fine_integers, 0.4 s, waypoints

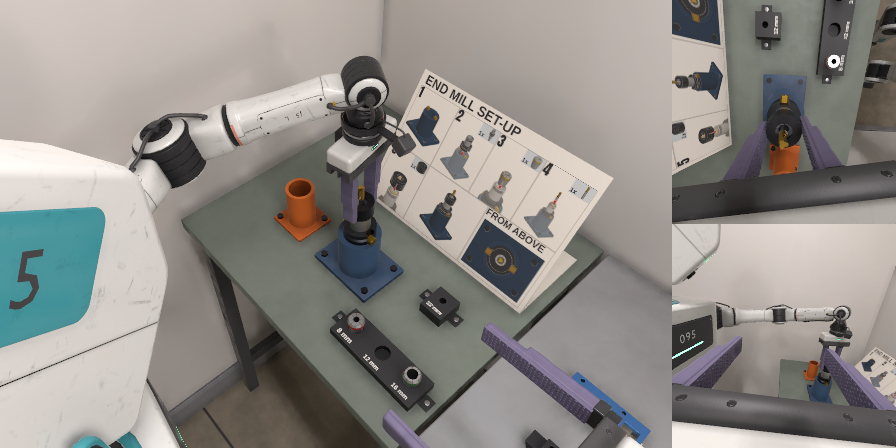R 383 -98 417, -10 99 -7, 100 10 -1, 128. L 580 302 182, 0 0 -100, -95 -30 0, 50. Camera 169 -229 918, 36 54 -76, 82 -57 -1
38336,-9771,41721,-11919,-12976,-10938,12800,58049,30234,18201,25327,-18550,0,4962

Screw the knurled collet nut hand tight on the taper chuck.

38384,-9793,41661,-11919,-12972,-10939,12800,58013,30200,18021,14668,-27761,-13,3962
